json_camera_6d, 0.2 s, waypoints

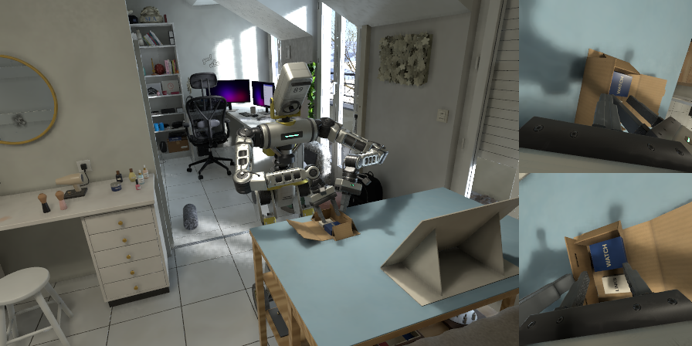R 302 186 1362, 40 91 9, -89 41 -21, 60. L 358 154 1370, -23 97 -4, -88 -22 -42, 0. Base. Camera 724, -6 -93 -35
{"right": {"position": [0.302, 0.186, 1.362], "rotation": [0.225, -0.005, -0.974, -0.890, 0.406, -0.207], "gripper": 0.060}, "left": {"position": [0.358, 0.154, 1.370], "rotation": [0.421, 0.060, -0.905, -0.878, -0.222, -0.423], "gripper": 0.000}, "base": [0.000, 0.000, 0.000]}

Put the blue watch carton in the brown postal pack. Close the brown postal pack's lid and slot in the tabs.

{"right": {"position": [0.303, 0.188, 1.362], "rotation": [0.225, -0.003, -0.974, -0.890, 0.406, -0.207], "gripper": 0.060}, "left": {"position": [0.360, 0.163, 1.374], "rotation": [0.419, 0.071, -0.905, -0.882, -0.203, -0.425], "gripper": 0.000}, "base": [0.000, 0.000, 0.000]}
